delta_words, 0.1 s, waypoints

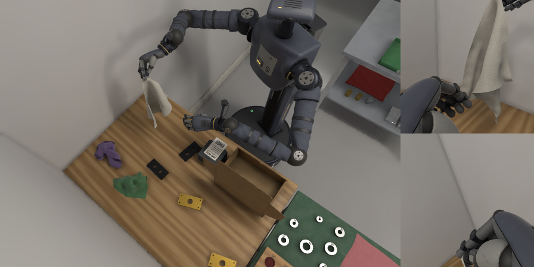R -280 926 737, -15 49 -86, -98 -17 7, 0, tips 11 51 123, 21 51 126, 1 51 126, -12 47 122, -27 49 110. L -94 1146 665, -43 66 61, 90 34 27, 51, tips 15 -14 124, 21 -79 126, 4 -80 125, -13 -80 121, -27 -82 109. Base. Camera 1386, -4 89 44, 100 5 0

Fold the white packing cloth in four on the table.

R up 1 cw 4 open 1t507524487i498481491m503491496r500500500l500500500 L right 0 tipaway 0 open 1t500501500i500500500m500500500r500501501l500500500 B500500500
